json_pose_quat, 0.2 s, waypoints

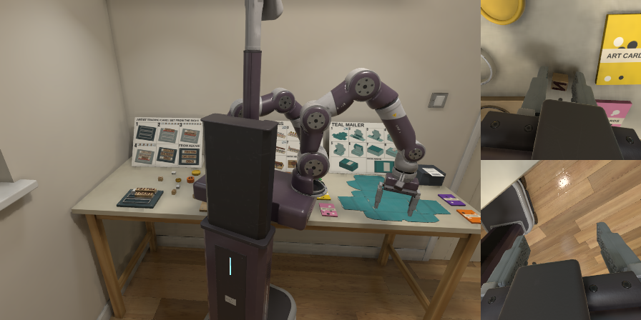R 141 -478 147, 0 0 -100, 0 -100 0, 94. L 303 -141 27, 0 1 -100, 19 -98 -1, 35. Base. Camera -788 -321 674, 82 40 -41, 44 -90 1
{"right": {"position": [0.141, -0.478, 0.147], "rotation": [0.002, -1.000, -0.001, -0.001], "gripper": 0.094}, "left": {"position": [0.303, -0.141, 0.027], "rotation": [0.003, -0.995, -0.096, 0.000], "gripper": 0.035}, "base": [0.000, 0.000, 0.000]}

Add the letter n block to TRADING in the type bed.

{"right": {"position": [0.141, -0.478, 0.146], "rotation": [0.002, -1.000, -0.001, -0.002]}, "left": {"position": [0.303, -0.141, 0.025], "rotation": [0.002, -0.995, -0.096, -0.001]}}
